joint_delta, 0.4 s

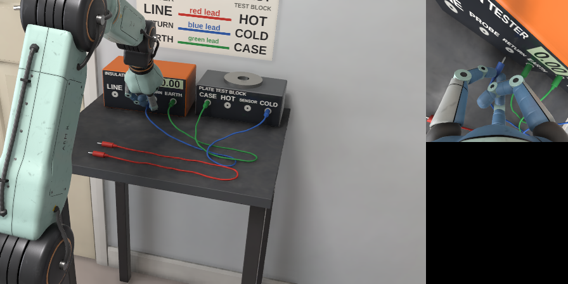R joints -17 5 97 0 34 83, 571 167 857, 46 19 -87, 38 -92 0, 11, tips 0 -10 141, -18 -10 95, -2 11 145. Torso joints 5. Camera -393 -497 1366, 80 38 -47, 46 -89 6

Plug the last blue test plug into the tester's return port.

R498509488494503510497t500515490i500500501m507479490
